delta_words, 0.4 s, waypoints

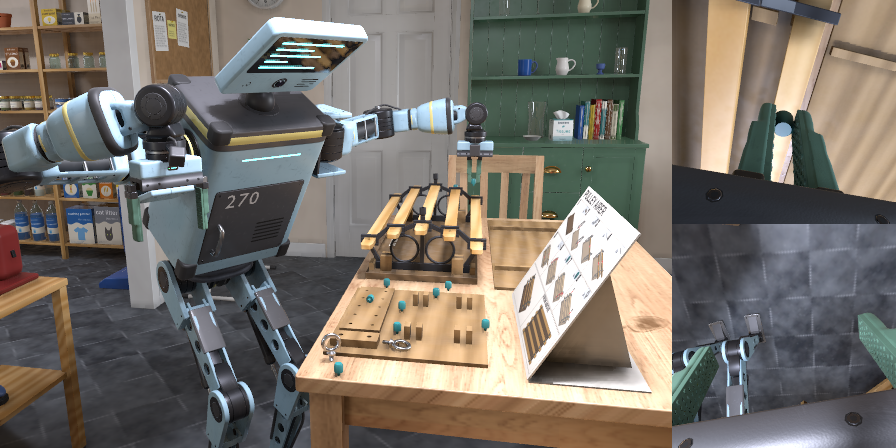R -289 243 1008, 0 100 0, -75 0 -66, 110. L 440 317 1920, 0 100 0, 98 0 -22, 15. Base. Camera 1250, 0 23 97, 100 2 0

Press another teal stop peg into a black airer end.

R right 0 L right 27 down 33 away 82 tipaway 0 close 15 B500500500
